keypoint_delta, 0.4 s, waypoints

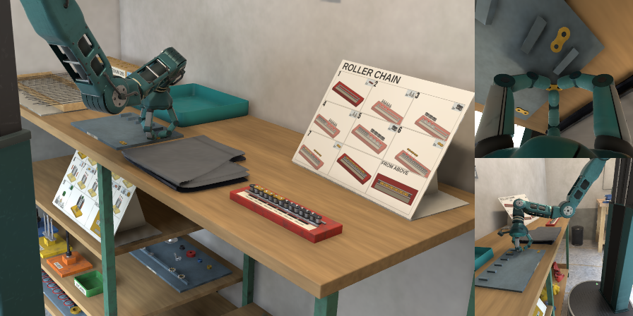R -221 543 1704, 0 100 -1, 73 0 -69, 15, tips 0 -15 136, 13 8 136, -15 8 137. Base. Camera 551, 1 33 94, 100 -3 0

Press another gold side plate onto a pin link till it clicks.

R520461487512500491489500511t500501500i499500499m503498498 B500500500
